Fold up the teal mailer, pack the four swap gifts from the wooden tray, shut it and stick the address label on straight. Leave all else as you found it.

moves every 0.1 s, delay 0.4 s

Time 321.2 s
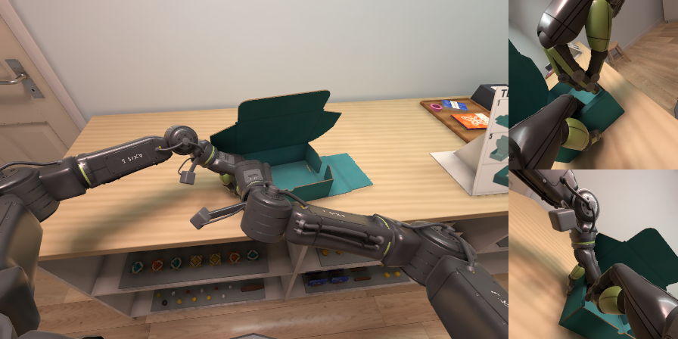C546 R493611338499593538481463591000t512554620i520545623m503554626r487551621l472553609e572596290 L487630351512599499401512491005t515462624i520442625m505444624r488446622l472446609e399579306 E512546

Rt508517491m500485493
Ri500491495
hold
Rt506516491i498494497m502486493
Rt504514493i497497499m502488494
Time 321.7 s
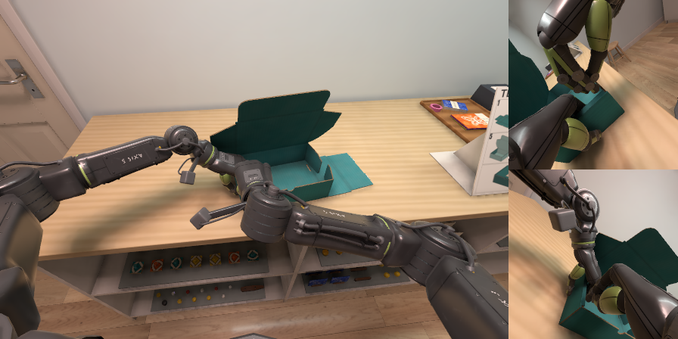C546 R493611338499593538481463591000t510554620i519545623m505557628r487551621l472553609e572596290 L487630351512599499401512491005t515462624i520442625m505444624r488446622l472446609e399579306 E512546

Rt504515492i497493497m501490495
Rt505517491i499489495m501488494 Lt504484494i500512496m499502499r500502499
Rt505513493i499491496m502490495
Rt505509496i499493497m503491496
Rt504506497i499495497m502493496
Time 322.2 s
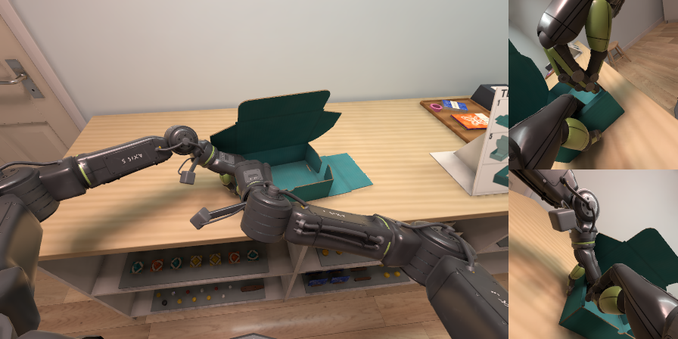C546 R493611338499593538481463591000t513556619i520545623m503554627r487551621l472553609e572596290 L487630351512599499401512491005t515462624i520442625m505444624r488446622l472446609e399579306 E512546

Rt504507497i499493497m501492496
Rt504509495i499492496m501491495
Rt505511494i499492496m502491495
Rt504509496i499493497m502492496
Rt505512493i498492496m502491495
hold
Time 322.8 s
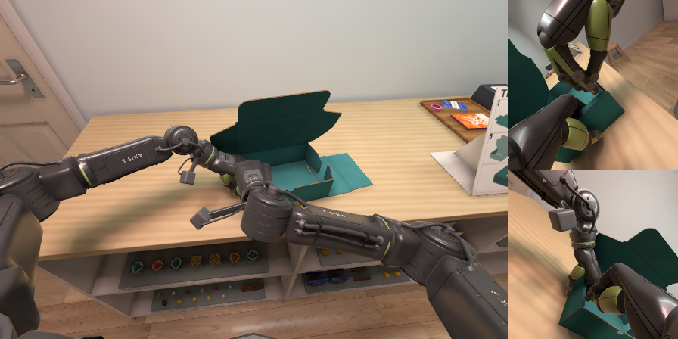C546 R493611338499593538481463591000t513556620i521546624m503553627r487551621l472553609e572596290 L487630351512599499401512491005t515462624i521442626m503443625r488446621l472446609e399579306 E512546

Rt504510494i498492496
Rt505514492i499490495m502490495
Rt506517491i499489495m503489495
Rt505516491i498490495
Rt504512494i497493497m502491496
Rt503509495i498493496m500491495
Ri498492496
